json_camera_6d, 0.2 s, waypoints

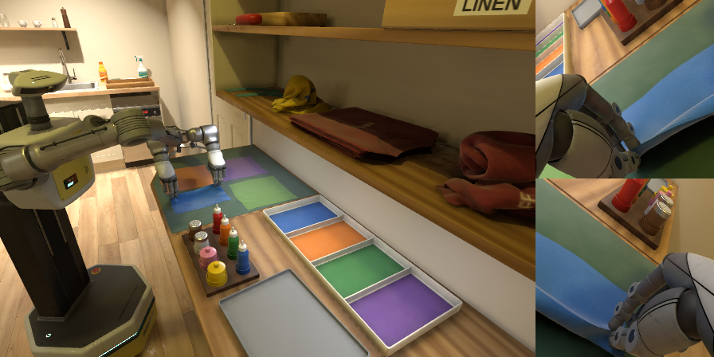R -411 69 1274, -1 89 45, 47 40 -78, 0, tips 18 45 135, 25 59 135, 6 55 136, -11 47 60. L -241 18 1370, -2 89 46, -47 -41 78, 0, tips 18 -45 133, 25 -61 135, 7 -60 135, -11 -46 60. Base. Camera 699, 2 -89 -46
{"right": {"position": [-0.411, 0.069, 1.274], "rotation": [0.881, -0.203, 0.428, 0.474, 0.401, -0.784], "gripper": 0.000, "thumb": [0.018, 0.045, 0.135], "index": [0.025, 0.059, 0.135], "middle": [0.006, 0.055, 0.136], "ring": [-0.011, 0.047, 0.060]}, "left": {"position": [-0.241, 0.018, 1.370], "rotation": [-0.882, 0.199, -0.426, -0.470, -0.410, 0.782], "gripper": 0.000, "thumb": [0.018, -0.045, 0.133], "index": [0.025, -0.061, 0.135], "middle": [0.007, -0.060, 0.135], "ring": [-0.011, -0.046, 0.060]}, "base": [0.000, 0.000, 0.000]}

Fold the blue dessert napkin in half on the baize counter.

{"right": {"position": [-0.413, 0.074, 1.280], "rotation": [0.881, -0.203, 0.428, 0.473, 0.402, -0.784], "gripper": 0.000, "thumb": [0.019, 0.064, 0.127], "index": [0.024, 0.052, 0.133], "middle": [0.006, 0.044, 0.131], "ring": [-0.011, 0.047, 0.060]}, "left": {"position": [-0.244, 0.021, 1.378], "rotation": [-0.883, 0.198, -0.426, -0.470, -0.411, 0.782], "gripper": 0.000, "thumb": [0.019, -0.058, 0.129], "index": [0.024, -0.053, 0.132], "middle": [0.006, -0.052, 0.131], "ring": [-0.011, -0.046, 0.061]}, "base": [0.000, 0.000, 0.000]}
